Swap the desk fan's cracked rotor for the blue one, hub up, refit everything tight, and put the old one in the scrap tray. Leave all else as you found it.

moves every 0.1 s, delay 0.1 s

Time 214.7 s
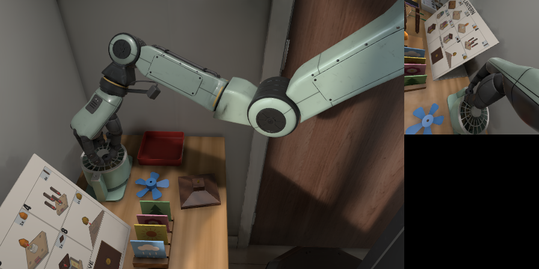C541 R440630381501600500426501433007t520537649i521574651m508554578r487551569e536590372

R527504513499510500500
R528505515500511500500
R529506517500511499500
R532506516500511499500
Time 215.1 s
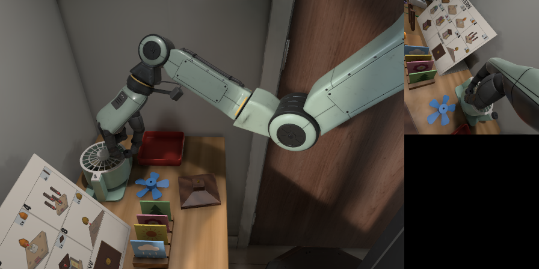C541 R452632386500600500416500446007t520537649i521574651m508554578r487551569e548598371

R534506515500512499500
R533506515500512499500
R531505516500512499500
R531504516500512500500
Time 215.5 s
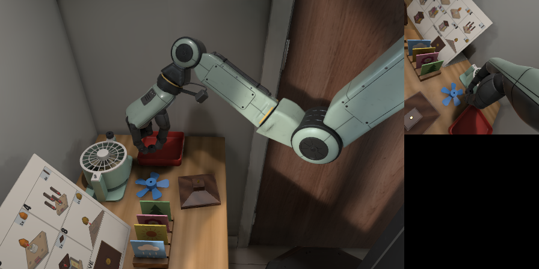C541 R466634393501600499408500462007t520537649i521574651m508554578r487551569e561605369

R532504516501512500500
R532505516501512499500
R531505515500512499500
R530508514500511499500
